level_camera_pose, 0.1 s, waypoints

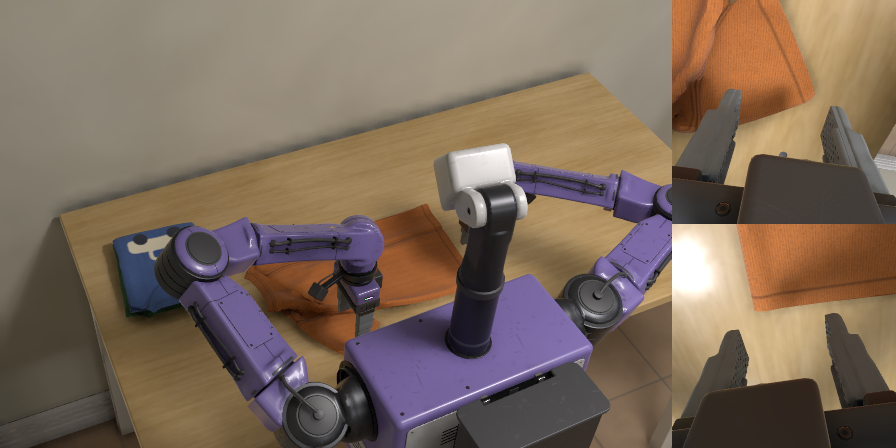R 325 1384 1339, 0 100 0, -43 0 90, 60. L 74 1385 1154, 0 100 0, 44 0 -90, 62. Base. Camera 1466, 2 70 71, 100 -3 0
R581846585500600500457500590060 L519846538500600500544500410062 B500500500

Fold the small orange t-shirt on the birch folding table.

R581852583500600500456500590053 L519853537500600500544500410055 B501500500
